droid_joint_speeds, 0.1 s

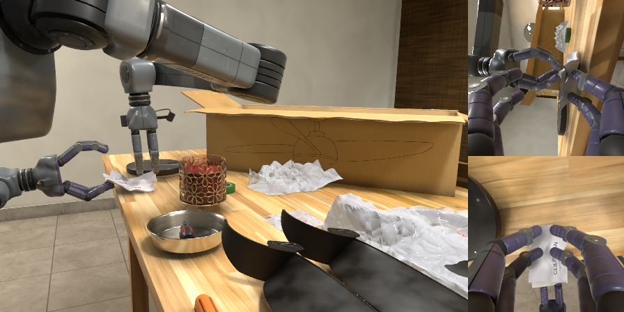R joints 71 33 -79 100 -109 95 26, 525 -13 62, 5 -5 -100, -78 -63 0, 12, tips 22 -15 176, 22 16 176, -22 16 176, -22 -15 175. L joints -40 47 -23 127 7 26 9, 447 72 72, 67 -74 11, 8 -8 -99, 80, tips 22 50 175, 22 -49 176, -22 -49 176, -22 50 176. Torso joints 542. Camera -379 -660 296, 91 38 -18, 39 -92 0

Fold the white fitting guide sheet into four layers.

[0.12, -0.23, -0.17, 0.11, -0.29, 0.21, 0.38, 0.92, 0.000, 0.000, 0.000, 0.000, 0.000, 0.000, 0.000, 0.000, 0.000, 0.000, 0.000, 0.000, -0.01, 0.01, 0.01, 0.00, 0.00, 0.01, 0.00, 0.47, 0.000, 0.000, 0.000, 0.000, 0.000, 0.000, 0.000, 0.000, 0.000, 0.000, 0.000, 0.000, 0.000]
